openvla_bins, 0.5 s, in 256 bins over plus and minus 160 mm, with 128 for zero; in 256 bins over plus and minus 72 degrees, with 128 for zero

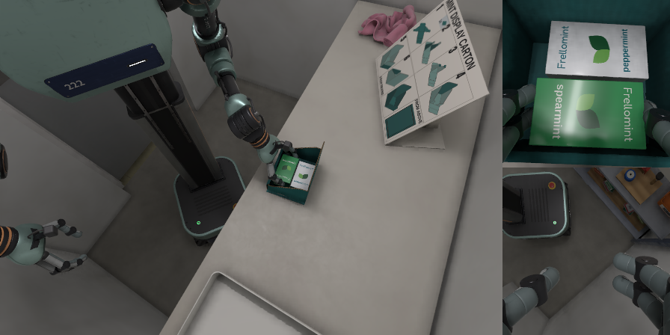R -444 201 638, 32 34 88, 36 82 -44, 49, tips 0 -34 145, 12 33 146, -12 32 146. L 117 3 828, 58 54 61, -39 84 -37, 90, tips 0 56 146, 12 -51 147, -12 -51 147. Base. Camera 796, -10 -44 -89

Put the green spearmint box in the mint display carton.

128 128 128 128 128 128 101 128 128 128 128 128 128 128 128 128 128 128 128 128 128 128 205 128 141 127 128 116 128 128 117 128 128 128 128
